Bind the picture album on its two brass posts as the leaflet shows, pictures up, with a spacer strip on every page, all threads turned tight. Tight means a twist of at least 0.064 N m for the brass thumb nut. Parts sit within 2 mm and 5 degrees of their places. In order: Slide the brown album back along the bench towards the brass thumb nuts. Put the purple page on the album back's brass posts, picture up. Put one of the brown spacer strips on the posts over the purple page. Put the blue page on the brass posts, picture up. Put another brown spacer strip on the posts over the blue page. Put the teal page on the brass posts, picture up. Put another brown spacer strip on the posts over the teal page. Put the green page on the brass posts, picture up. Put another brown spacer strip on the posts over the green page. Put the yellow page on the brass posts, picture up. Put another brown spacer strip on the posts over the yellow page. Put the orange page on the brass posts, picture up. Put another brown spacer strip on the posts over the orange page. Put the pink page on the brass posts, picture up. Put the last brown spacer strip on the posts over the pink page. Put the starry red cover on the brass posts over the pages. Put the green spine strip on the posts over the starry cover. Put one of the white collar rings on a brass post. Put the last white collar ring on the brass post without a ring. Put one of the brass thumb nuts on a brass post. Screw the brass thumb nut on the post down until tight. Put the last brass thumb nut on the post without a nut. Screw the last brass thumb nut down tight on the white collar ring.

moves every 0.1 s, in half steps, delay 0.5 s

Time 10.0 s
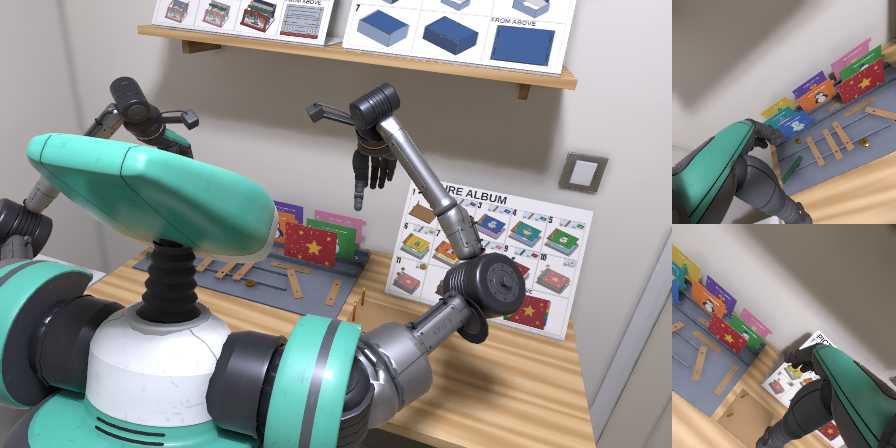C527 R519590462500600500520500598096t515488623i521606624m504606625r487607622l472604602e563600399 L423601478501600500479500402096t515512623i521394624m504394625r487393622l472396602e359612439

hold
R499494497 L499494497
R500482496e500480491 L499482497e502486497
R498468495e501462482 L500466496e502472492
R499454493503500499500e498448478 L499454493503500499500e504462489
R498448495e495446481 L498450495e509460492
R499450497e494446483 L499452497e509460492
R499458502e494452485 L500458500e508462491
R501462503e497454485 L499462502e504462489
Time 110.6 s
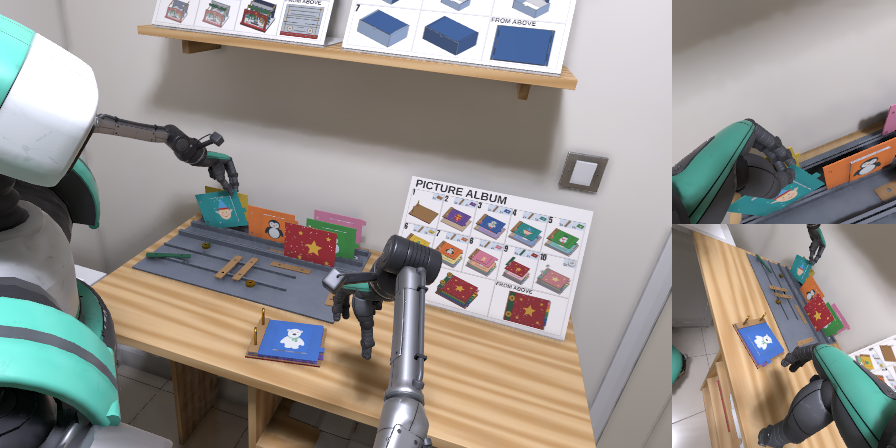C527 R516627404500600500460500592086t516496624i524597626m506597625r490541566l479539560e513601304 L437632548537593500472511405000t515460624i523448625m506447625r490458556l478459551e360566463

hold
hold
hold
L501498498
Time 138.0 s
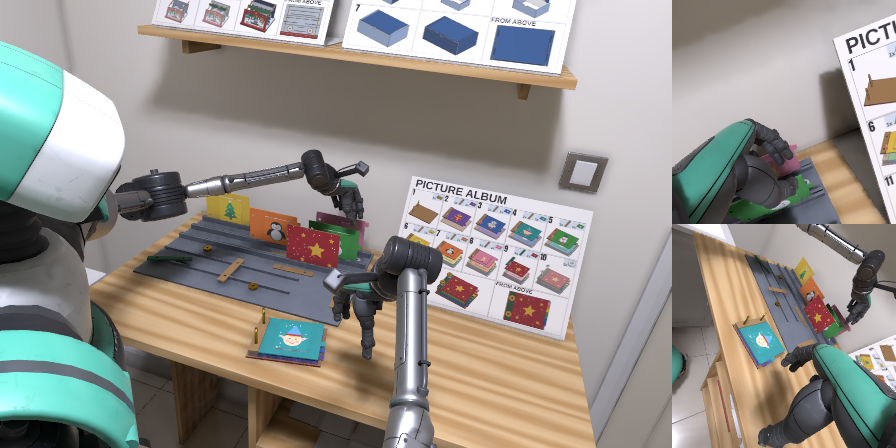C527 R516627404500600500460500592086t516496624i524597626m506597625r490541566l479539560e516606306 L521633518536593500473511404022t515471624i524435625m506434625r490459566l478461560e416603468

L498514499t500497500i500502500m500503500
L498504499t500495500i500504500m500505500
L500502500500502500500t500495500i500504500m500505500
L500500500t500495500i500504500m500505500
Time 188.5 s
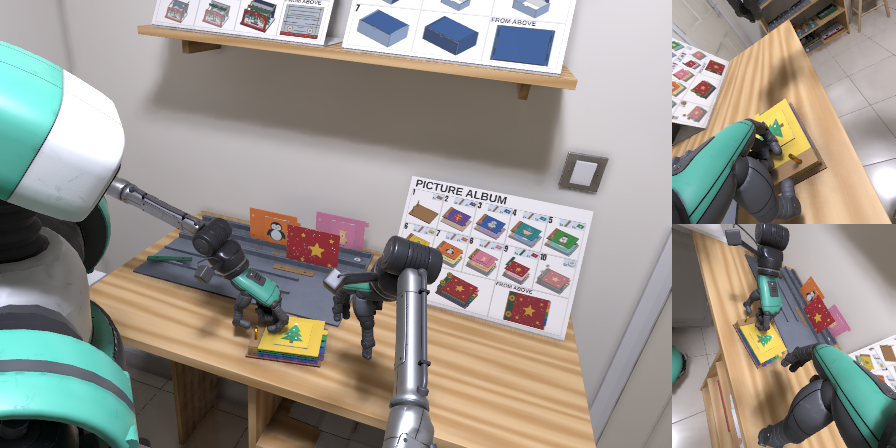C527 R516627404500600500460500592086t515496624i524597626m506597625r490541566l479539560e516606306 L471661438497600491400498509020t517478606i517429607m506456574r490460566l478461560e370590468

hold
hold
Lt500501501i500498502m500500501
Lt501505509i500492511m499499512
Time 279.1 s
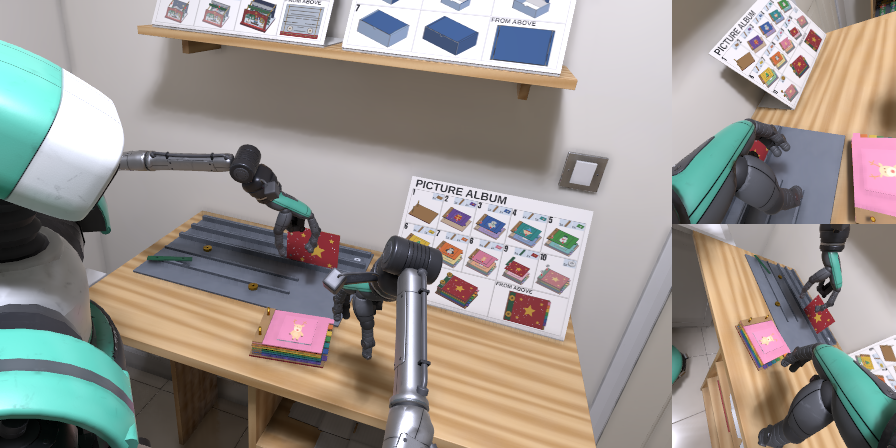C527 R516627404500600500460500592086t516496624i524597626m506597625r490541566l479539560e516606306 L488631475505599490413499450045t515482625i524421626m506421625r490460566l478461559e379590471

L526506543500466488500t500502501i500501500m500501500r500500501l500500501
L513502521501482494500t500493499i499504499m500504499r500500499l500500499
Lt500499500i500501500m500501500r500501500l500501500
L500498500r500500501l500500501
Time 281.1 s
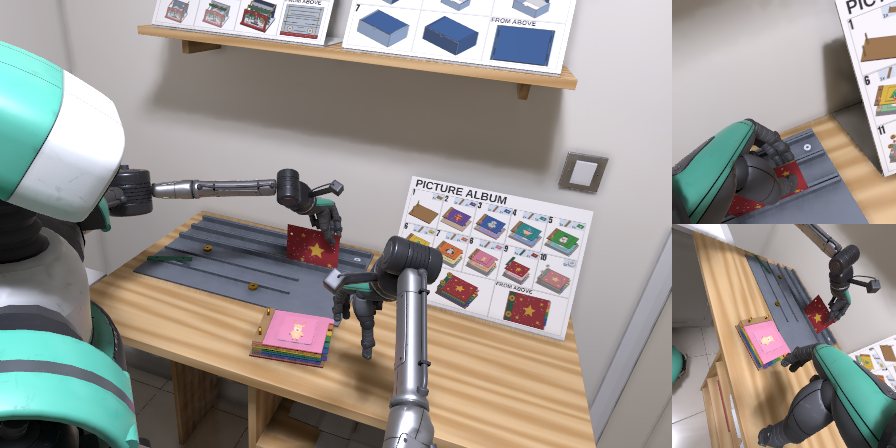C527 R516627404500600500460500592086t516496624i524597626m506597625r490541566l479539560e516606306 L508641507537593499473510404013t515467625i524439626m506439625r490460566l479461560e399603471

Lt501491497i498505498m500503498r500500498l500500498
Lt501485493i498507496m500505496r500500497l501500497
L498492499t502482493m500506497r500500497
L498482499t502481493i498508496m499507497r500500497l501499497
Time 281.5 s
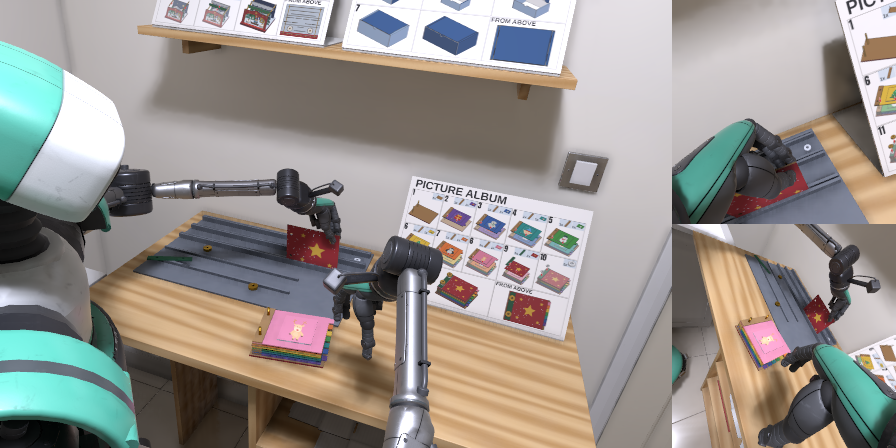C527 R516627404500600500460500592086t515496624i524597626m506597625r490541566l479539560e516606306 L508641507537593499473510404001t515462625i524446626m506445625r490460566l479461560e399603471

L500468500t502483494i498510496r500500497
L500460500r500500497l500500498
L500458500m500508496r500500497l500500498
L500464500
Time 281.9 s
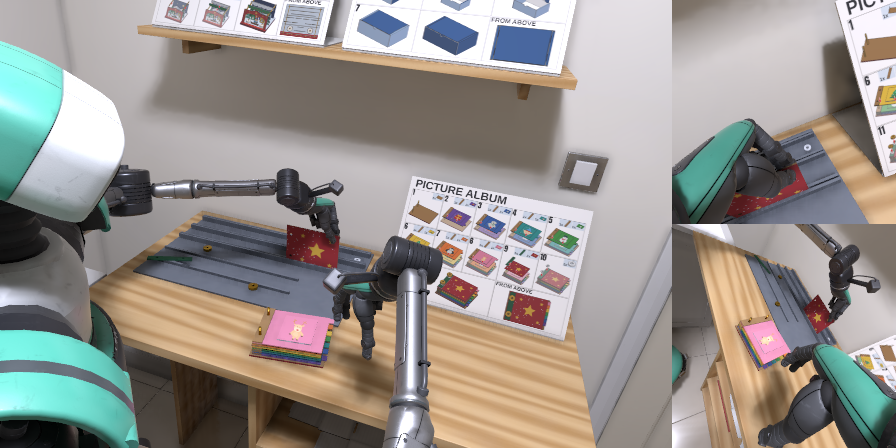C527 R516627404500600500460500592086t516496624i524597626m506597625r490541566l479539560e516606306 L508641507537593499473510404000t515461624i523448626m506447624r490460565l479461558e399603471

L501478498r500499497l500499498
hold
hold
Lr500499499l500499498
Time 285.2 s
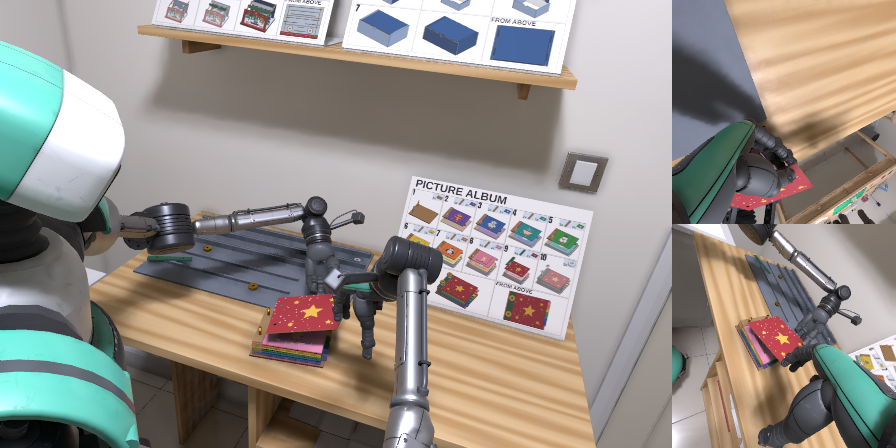C527 R516627404500600500460500592086t515496624i524597626m506597625r490541566l479539560e516606306 L509645452515500401485401498000t515460624i525449625m506447625r490457556l478458551e422617460

hold
hold
L498500499
L497502501497500501500
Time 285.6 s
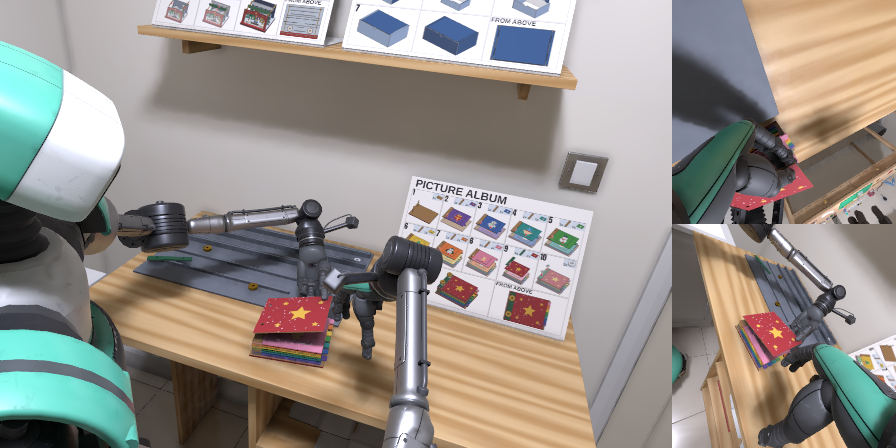C527 R516627404500600500460500592086t516496624i524597626m506597625r490541566l479539560e516606306 L503648452511499401487401500000t515460624i525449625m506447625r490457556l478458551e419618461

L497504501
L500506500
L500506500t504482493m499510495
L498506499
hold
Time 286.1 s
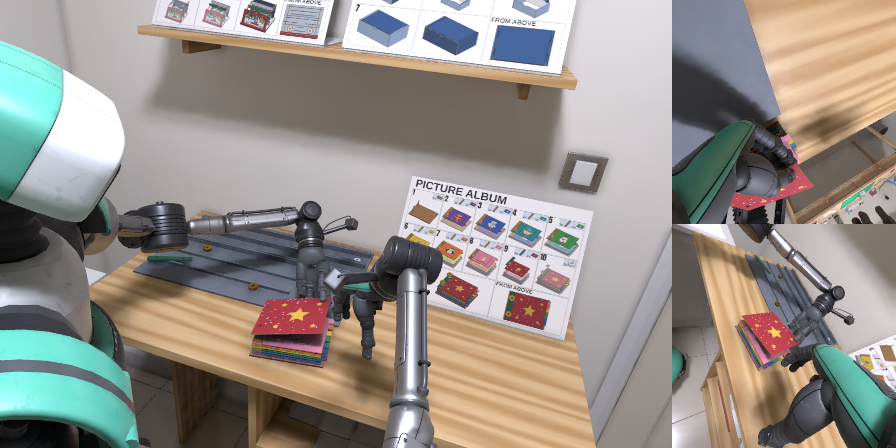C527 R516627404500600500460500592086t515496624i524597626m506597625r490541566l479539560e516606306 L503649452510499401487401500000t515460624i525449625m506447625r490457556l478458551e419618461

hold
L500500500
hold
hold
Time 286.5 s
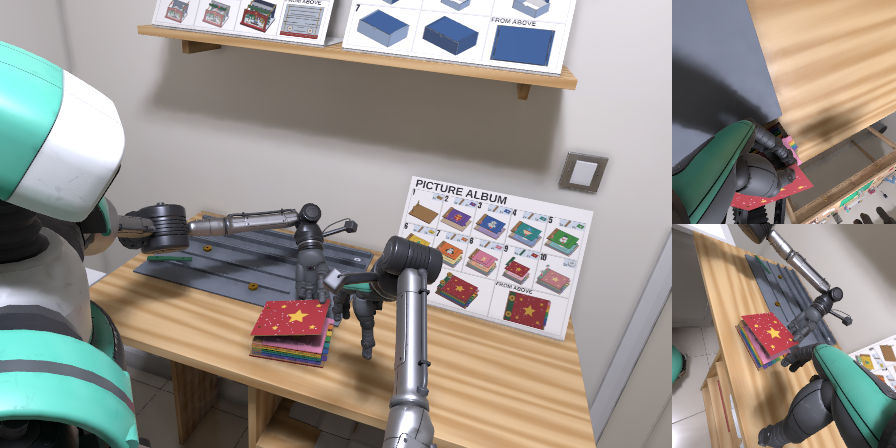C527 R516627404500600500460500592086t516496624i524597626m506597625r490541566l479539560e516606306 L503650452510498401487401501000t515460624i525449625m506447625r490457556l478458551e419618461

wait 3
L500494500
L500490500
L500488500
L500488500
hold
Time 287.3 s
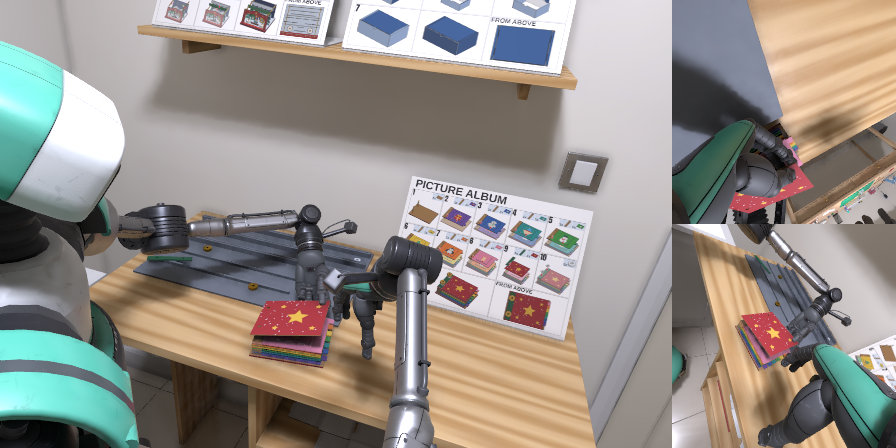C527 R516627404500600500460500592086t516496624i524597626m506597625r490541566l479539560e516606306 L503651452510498401487401501000t516460624i525449625m506448625r490457556l478458551e419618460

hold
hold
L498498499501500498500
hold
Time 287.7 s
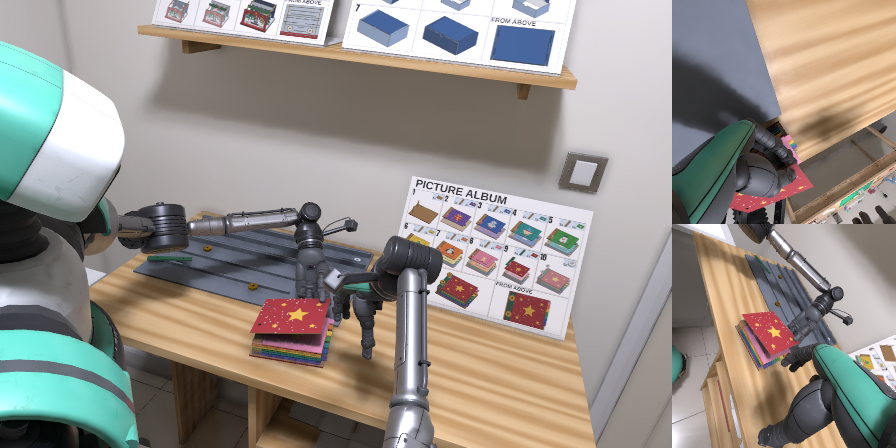C527 R516627404500600500460500592086t516496624i524597626m506597625r490541566l479539560e516606306 L503649452510498401487401501000t516460624i525449625m506448625r490457556l478458551e419618461

L498498499500498496500
L500500500
L500502500
L500504500
hold
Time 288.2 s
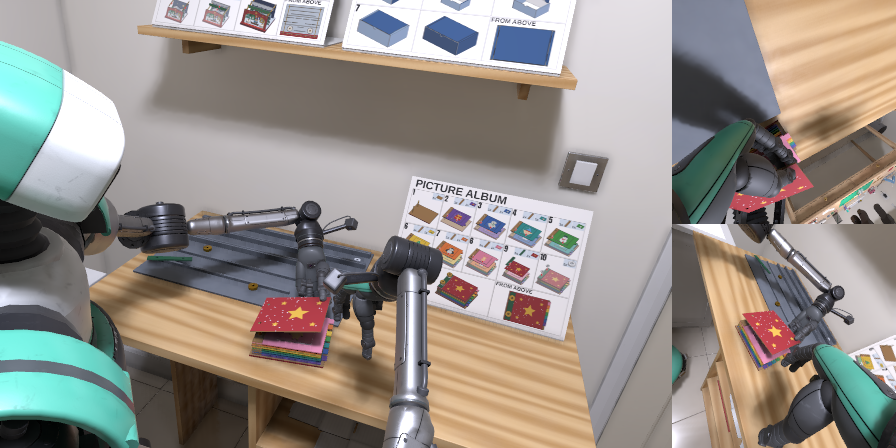C527 R516627404500600500460500592086t515496624i524597626m506597625r490541566l479539560e516606306 L503648452510498401486401500000t516460624i525449625m506448625r490457556l478458551e419618461

hold
hold
L501500498
L501502498501500498500i497508497m499510494
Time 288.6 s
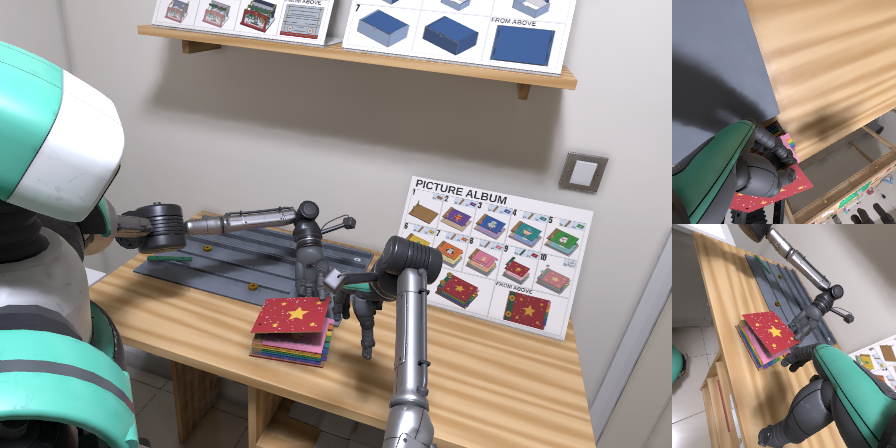C527 R516627404500600500460500592086t516496624i524597626m506597625r490541566l479539560e516606306 L503648452511498401484401500000t516460624i525449625m506448625r490457556l478458551e418618461

hold
L497500501
L497500501
L497502498
L500502496
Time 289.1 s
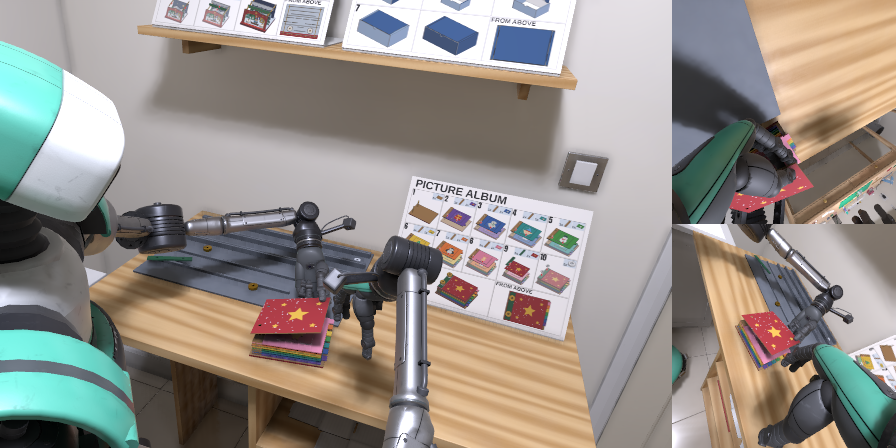C527 R516627404500600500460500592086t515496624i524597626m506597625r490541566l479539560e516606306 L503649452511498401484401500000t516460624i525449625m506448625r490457556l478458551e418618461

hold
L502500501
L501500503
L499502502
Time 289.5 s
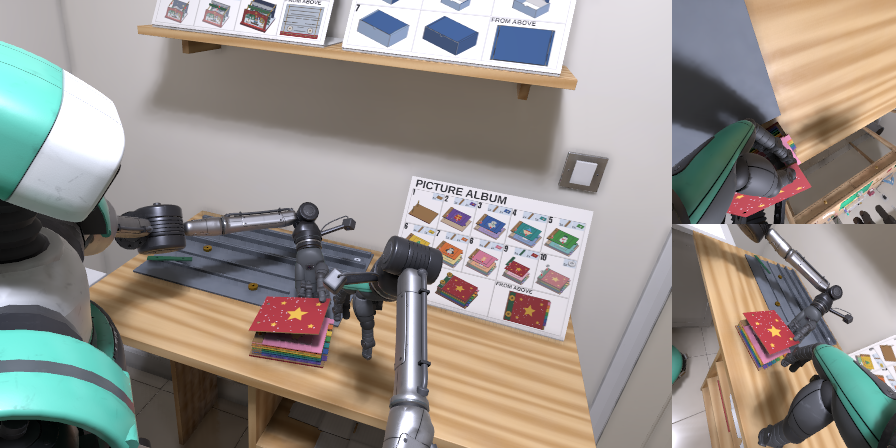C527 R516627404500600500460500592086t516496624i524597626m506597625r490541566l479539560e516606306 L503649452511498401484401500000t516460624i524448626m506448624r490457556l478458551e417619461

hold
L498504499
L501504498
hold
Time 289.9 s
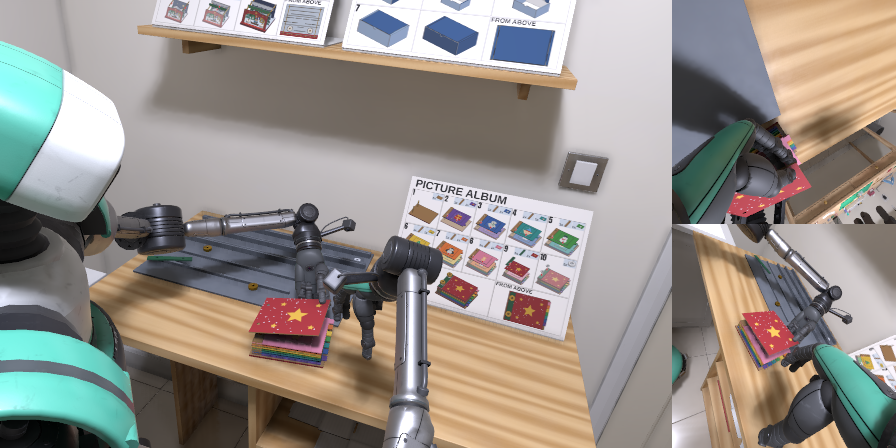C527 R516627404500600500460500592086t516496624i524597626m506597625r490541566l479539560e516606306 L503650452511498401484401500000t516460624i524448626m506448624r490457556l478458551e417619461

L500500500
hold
hold
hold
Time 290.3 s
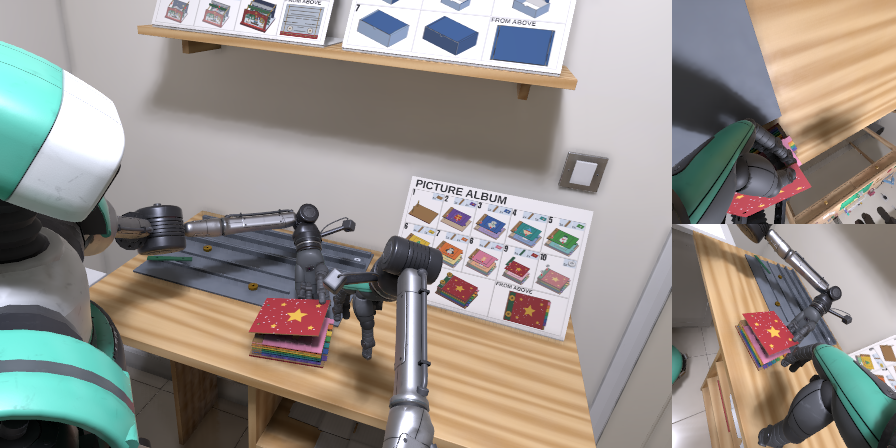C527 R516627404500600500460500592086t516496624i524597626m506597625r490541566l479539560e516606306 L503650452511498401484401500000t516460624i524448626m506448624r490457556l478458551e418619461

hold
L500496500
L500492500
L500490500
L498490499
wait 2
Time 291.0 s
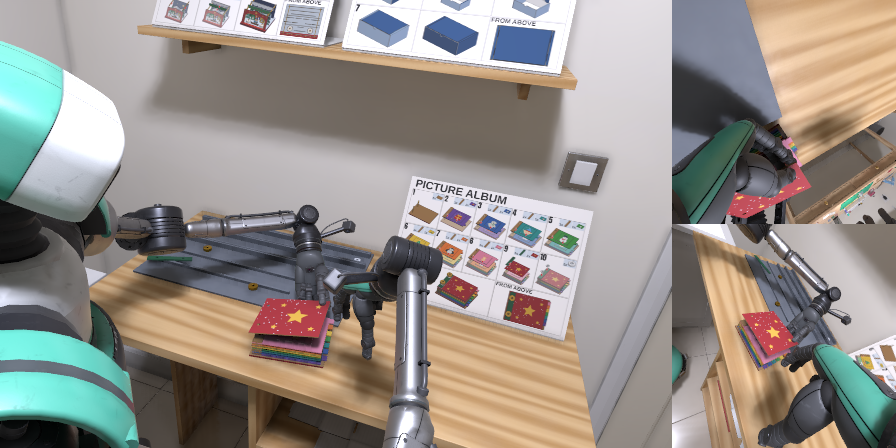C527 R516627404500600500460500592086t516496624i524597626m506597625r490541566l479539560e516606306 L503651452511498401484401500000t516460624i524448626m506448624r490457556l478458551e418619461

hold
hold
hold
L501500498
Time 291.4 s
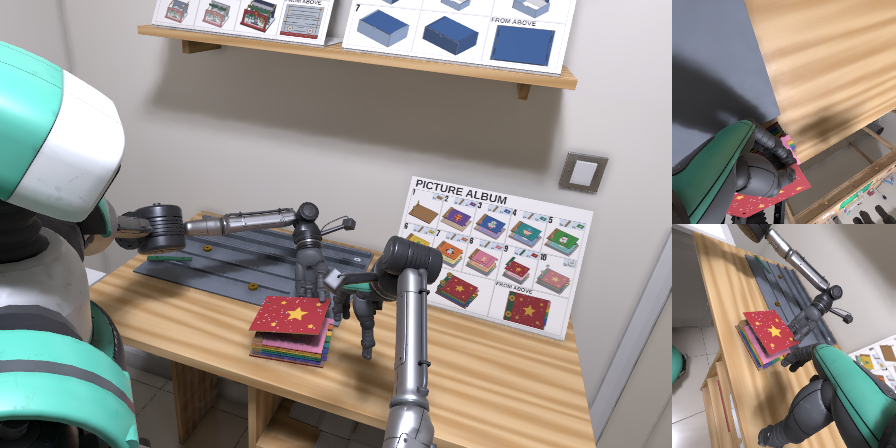C527 R516627404500600500460500592086t515496624i524597626m506597625r490541566l479539560e516606306 L503649452511498401484401500000t516460624i524448626m506448624r490457556l478458551e417619461

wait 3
L505494498498500499500
L513490498498498496500
L523484497497496494500
L527482497496494491500
L524484498496496491500
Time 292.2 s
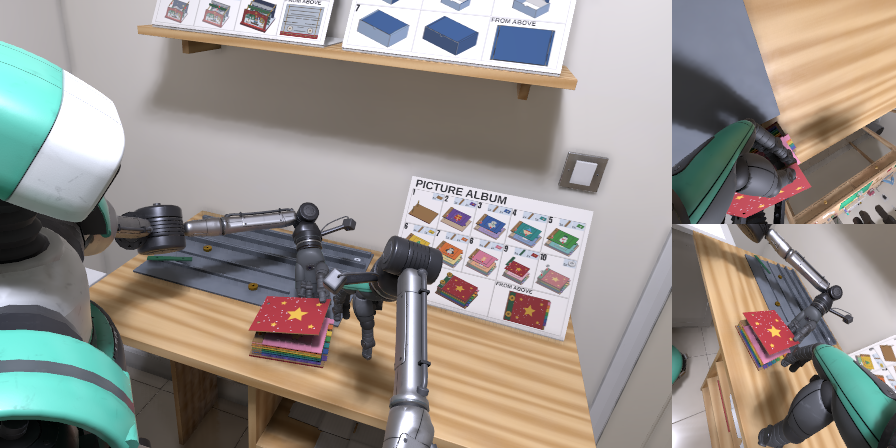C527 R516627404500600500460500592086t516496624i524597626m506597625r490541566l479539560e516606306 L503649452511498401484401500000t516460624i524448626m506448624r490457556l478458551e417619461

L517488498498496495500
L509494500499498497500
L502498501
hold
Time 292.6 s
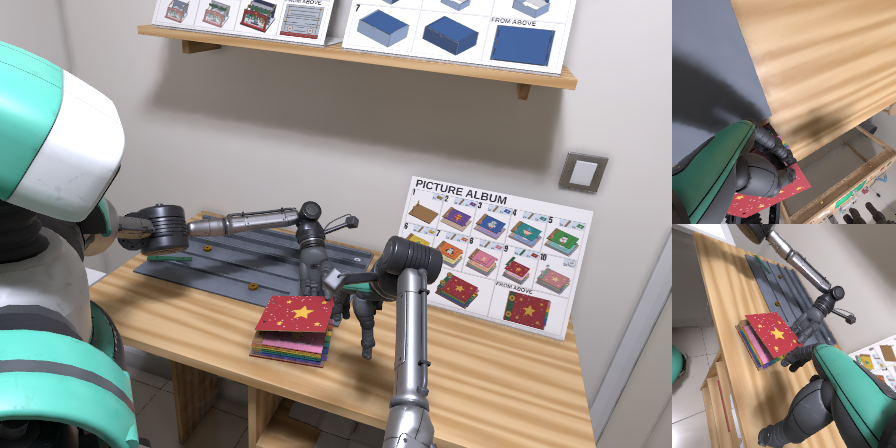C527 R516627404500600500460500592086t515496624i524597626m506597625r490541566l479539560e516606306 L506647451513496401480402502000t516460624i524448626m506448624r490457556l478458551e419619460

hold
L494502499
L487504499
L477506503
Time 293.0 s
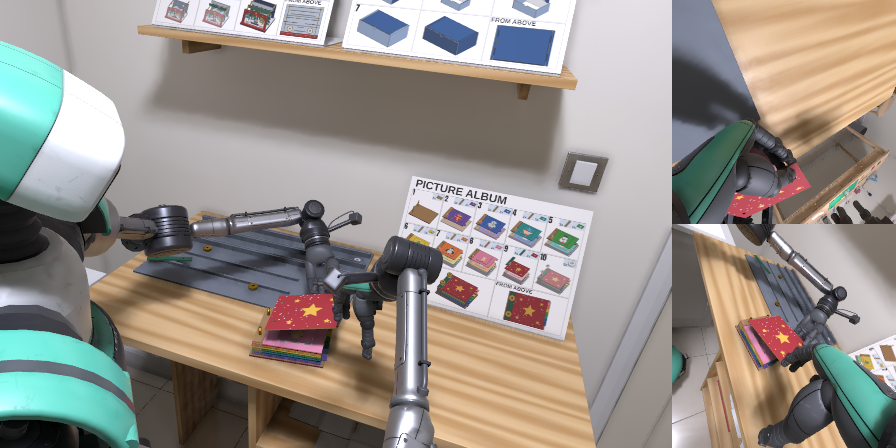C527 R516627404500600500460500592086t515496624i524597626m506597625r490541566l479539560e516606306 L510645451515494401476403503000t516460624i524448626m506448624r490457556l478458551e421619460

L472508505
L473510503
L478510502
L488508500
L496506500
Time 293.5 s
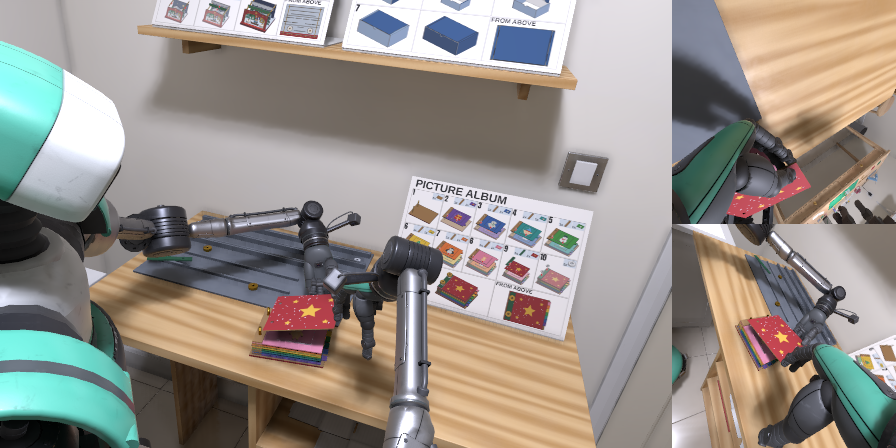C527 R516627404500600500460500592086t516496624i524597626m506597625r490541566l479539560e516606306 L508645451515494401477403502000t516460624i524448626m506448624r490457556l478458551e420619460

L500504500
hold
hold
hold
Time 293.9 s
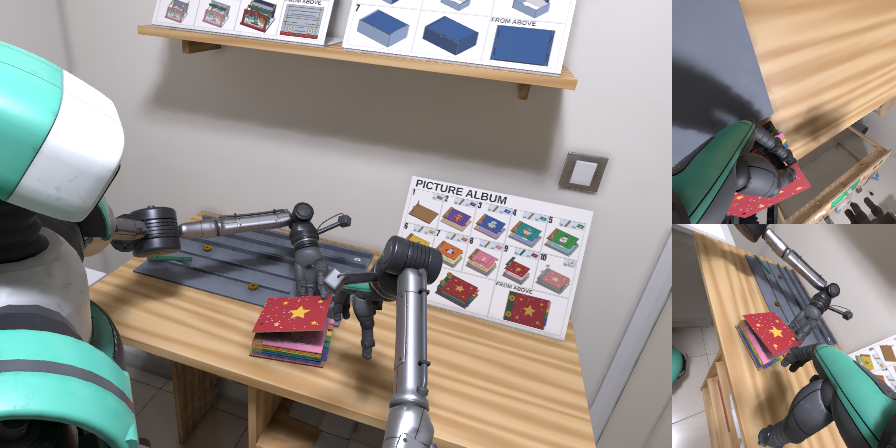C527 R516627404500600500460500592086t516496624i524597626m506597625r490541566l479539560e516606306 L503647452515494401476403502000t516460624i524448626m506448624r490457556l478458551e414621461

L499500502500498500500
hold
L498502499t502482493m499508495
L498506499
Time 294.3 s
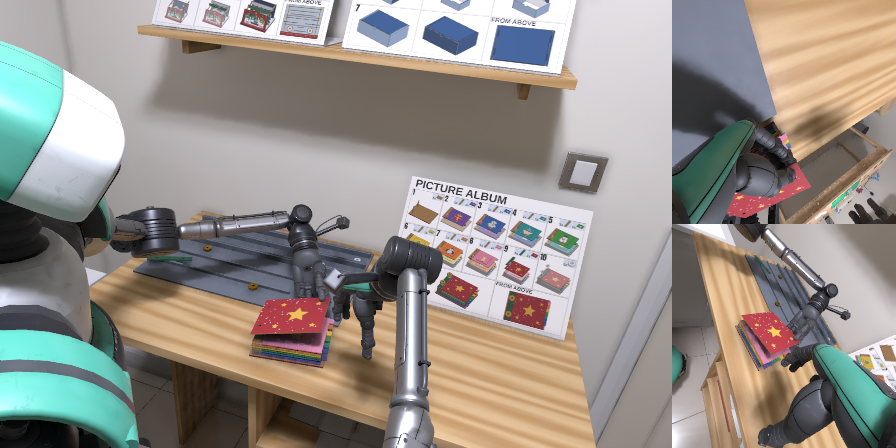C527 R516627404500600500460500592086t515496624i524597626m506597625r490541566l479539560e516606306 L503648452515494401477403503000t516460624i524448626m506448624r490457556l478458551e414621461

L500508500
L500508500
hold
hold
hold
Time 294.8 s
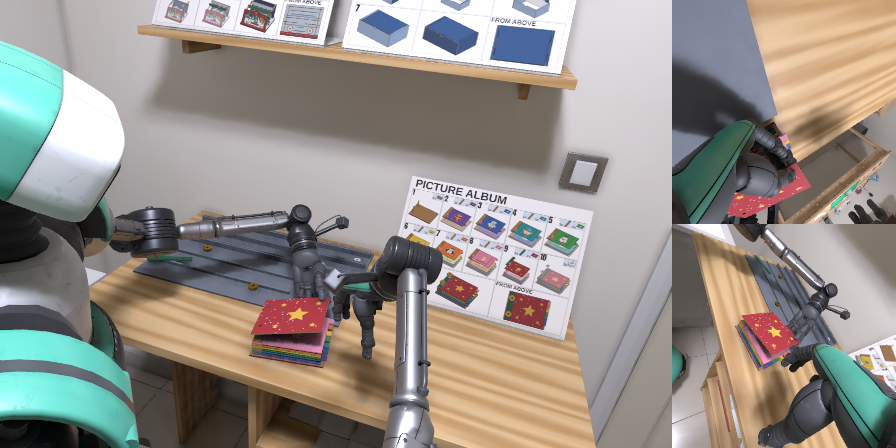C527 R516627404500600500460500592086t516496624i524597626m506597625r490541566l479539560e516606306 L503649452515494401476403502000t516460624i524448626m506448624r490457556l478458551e413621461

L498498499503500499500
L499500497504500500500
L501500498508500502500
L501500498511498501500
